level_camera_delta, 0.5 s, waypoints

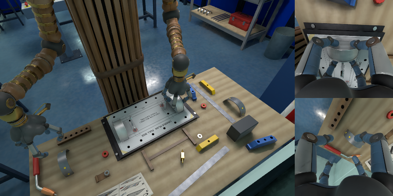R -515 660 335, 0 100 0, 32 0 -95, 95, tips 0 -57 179, 57 0 178, 1 58 178, -57 0 179. L 125 746 630, -1 100 2, 97 2 -25, 60, tips 0 41 177, 39 5 176, -5 -39 177, -41 -7 177. Base. Camera 813, -5 75 66, 100 6 0

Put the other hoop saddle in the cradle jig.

R500500500500500500499i500500500m500500500r500500500 L500500500500500500506t500503500i502500500m500497500r498500500 B500500500
